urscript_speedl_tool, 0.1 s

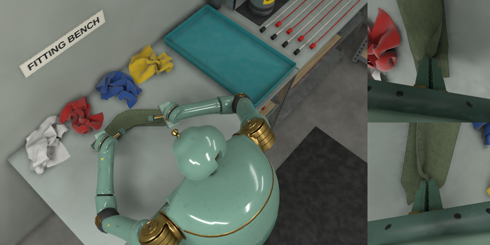R -81 1544 910, -24 86 44, -42 -50 76, 3. L -345 1540 764, -24 86 44, 41 50 -76, 3. Base. Camera 2330, 1 87 49, 100 -1 0

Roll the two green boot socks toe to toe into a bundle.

speedl(in_tool([-0.003, 0.002, -0.001, 0.01, -0.02, -0.04]), a=5) # right
rq_move(215) # right
speedl(in_tool([0.001, 0.008, -0.001, 0.00, -0.06, 0.01]), a=5) # left
rq_move(215) # left
set_base([0.000, 0.000, 0.00])
